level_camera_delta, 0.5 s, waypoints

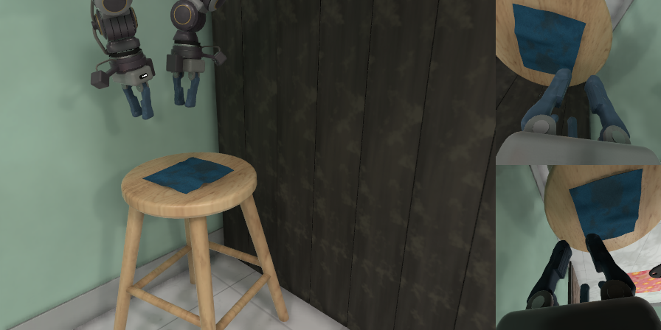R -147 214 919, -11 99 -13, 77 0 -64, 18. L -222 212 828, 11 98 13, -77 0 64, 18. Base. Camera 808, -1 38 93, 100 3 0

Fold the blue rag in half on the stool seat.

R500607499500499500500 L501607499500499500500 B500500500
